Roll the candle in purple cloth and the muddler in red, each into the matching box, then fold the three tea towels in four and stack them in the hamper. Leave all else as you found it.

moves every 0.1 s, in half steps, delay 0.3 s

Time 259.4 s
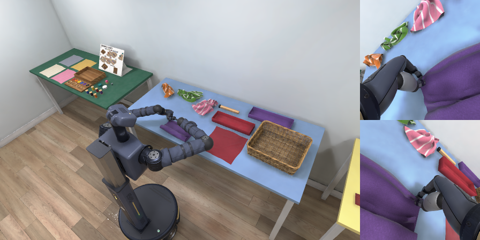C544 R491832557500600499565501576000t514539625i518551626m506544564r490540557l479540552e516770469 L449832596500600499436499423000t515462625i516448626m507456565r490459558l479460553e354801585

R484482482l500501499 L484482482r500499499
R484480479r500501499 L484480482r500499499
R483482478 L483482481
R481486479 L483486478
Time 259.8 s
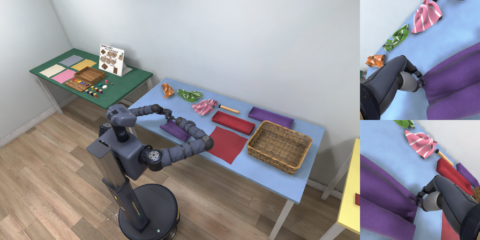C544 R489828554500600500565500576000t514539625i518551626m506545563r490542556l478541551e516768468 L446828593500600500435500424000t515462625i516448626m507455563r490458557l478459551e353800586

R480490478e503488491 L481490476
R480492475 L480492478e487496502
R478494474 L478494476e486492500
R478494474 L480494475
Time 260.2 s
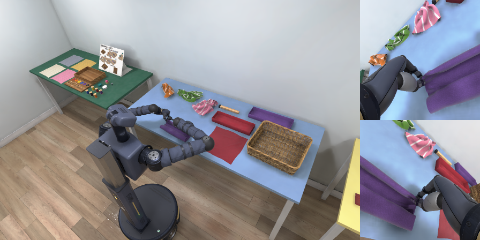C544 R485824550500600500565500576000t514539625i518551626m506545563r490543556l478542551e517766466 L443824589500600500435500424000t515462625i516448626m507455562r490457556l478458551e350799586

R480500472 L481500474
R481500476 L481500476
R481504476 L481504476
R480510475499500501500 L481510476
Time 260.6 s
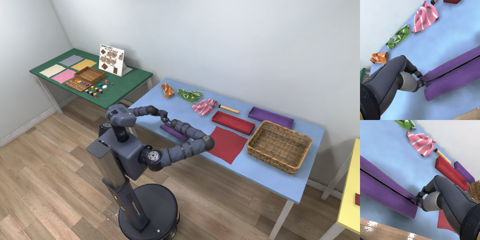C544 R480823544500600500565500576000t514539625i518551626m506545563r490543556l478542551e517764464 L438823584500600500435500424000t515462625i516448626m507455562r490457556l478458551e348798587

R481514476 L484514476
R485516480 L487516479
R488516483 L488516486
R490518485 L490518487
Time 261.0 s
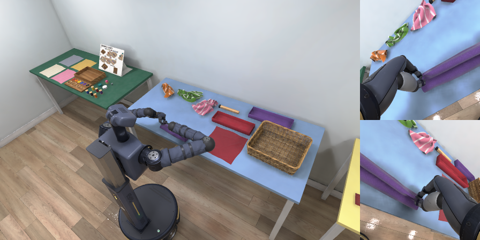C544 R476824539500600499565501576000t514539625i518551626m506545563r490543556l478542551e517765463 L434824578500600500435500424000t515462625i516448626m507455562r490457556l478458551e345800586

R491518489 L491518489
R494518492 L494518492
R496518493 L496518493
R494518494 L497518494
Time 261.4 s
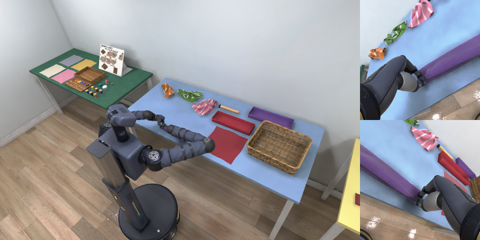C544 R474828535500600499565501576000t514539625i518551626m506545563r490543556l478542551e518767463 L432828575500600500435499424000t515462625i516448626m507455562r490457556l478458551e343802585

R497512497
R499504499 L500504500
hold
hold
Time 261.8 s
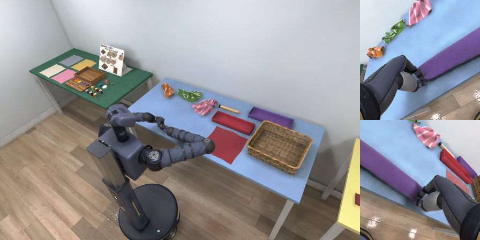C544 R472832534500600499565501576000t514539625i518551626m506545563r490543556l478542551e517770463 L431832574500600500435499424000t515462625i516448626m507455562r490457556l478458551e342804584

R499502499 L497502497
R497504497 L494504494
R496506496501500499500 L493506493
R496506493 L494506492
R496506493500502500500 L496506493
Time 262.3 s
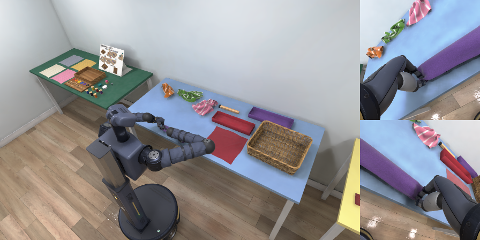C544 R472832534500600499565501576000t514539625i518551626m506545563r490543556l478542551e517770463 L431832574500600500435499424000t515462625i516448626m507455562r490457556l478458551e341804584

R497504494 L494504494501500499500
R497502497
L499502499
hold
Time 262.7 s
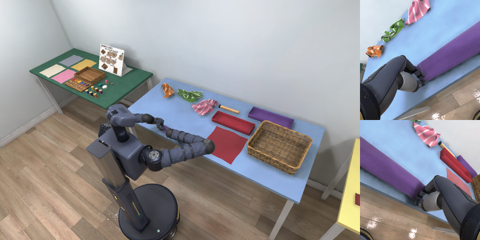C544 R471833533500600500565500576000t514539625i518551626m506545563r490543556l478542551e517771463 L429833572500600500435500424000t515462625i516448626m507455562r490457556l478458551e340805583

hold
Lr500499500
Rt502511497i500491497m500499502r500500501l500500501 Lt501492497i502509497m500500502r500500501l500500501
Rt501500498i498503499m500499507r500498506l501497503 Lt500501498i500498499m500501506r500503503l500501503
Rt501491499i497513500m500499507r500498505l501498505 Lt500509500i499488500m500501510r500502505l500501505
Rt501489499i498514499m500500506r500498508l501498507 Lt500510500i498486500m500501509r500501508l501502507
